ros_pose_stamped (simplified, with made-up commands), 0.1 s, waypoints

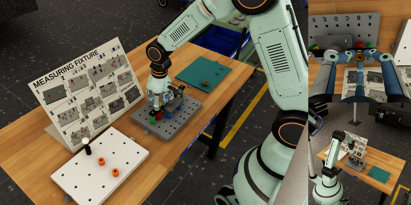R 431 45 946, 0 0 -100, 52 85 0, 22, tips 0 -19 146, 16 9 146, -16 11 146. Base. Camera 5 610 1619, 45 -57 -69, -78 -63 1
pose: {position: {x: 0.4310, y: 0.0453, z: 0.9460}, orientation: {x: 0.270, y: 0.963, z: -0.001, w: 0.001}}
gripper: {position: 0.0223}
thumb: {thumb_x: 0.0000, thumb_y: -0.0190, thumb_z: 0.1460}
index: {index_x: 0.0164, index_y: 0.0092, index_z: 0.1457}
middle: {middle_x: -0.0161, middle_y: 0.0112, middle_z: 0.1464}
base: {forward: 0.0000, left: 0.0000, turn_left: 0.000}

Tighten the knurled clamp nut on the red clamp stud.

pose: {position: {x: 0.4297, y: 0.0448, z: 0.9463}, orientation: {x: 0.506, y: 0.862, z: -0.001, w: 0.000}}
gripper: {position: 0.0081}
thumb: {thumb_x: 0.0000, thumb_y: -0.0048, thumb_z: 0.1392}
index: {index_x: -0.0008, index_y: 0.0000, index_z: 0.1358}
middle: {middle_x: 0.0026, middle_y: -0.0032, middle_z: 0.1353}
base: {forward: 0.0000, left: -0.0003, turn_left: 0.000}
